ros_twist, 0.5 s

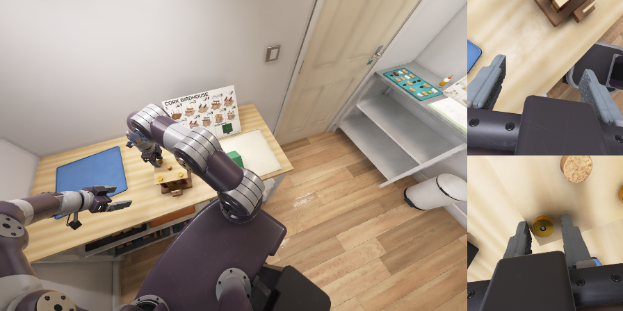R 556 -155 130, 0 0 -100, -62 79 0, 40. L 491 61 209, 2 -48 -88, -100 -4 0, 94. Base. Head -52 59. Camera -13 -55 891, 32 -41 -85, -79 -61 0

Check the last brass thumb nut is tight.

right_twist: {linear: {x: -0.001, y: -0.002, z: 0.026}, angular: {x: 0.00, y: -0.01, z: 0.10}}
right_gripper: {position: 0.040}
left_twist: {linear: {x: 0.000, y: 0.000, z: 0.000}, angular: {x: 0.00, y: 0.00, z: 0.00}}
left_gripper: {position: 0.094}
cmd_vel: {linear: {x: 0.000, y: 0.000}, angular: {z: 0.000}}
head: {pan: 0.00, tilt: 0.00}
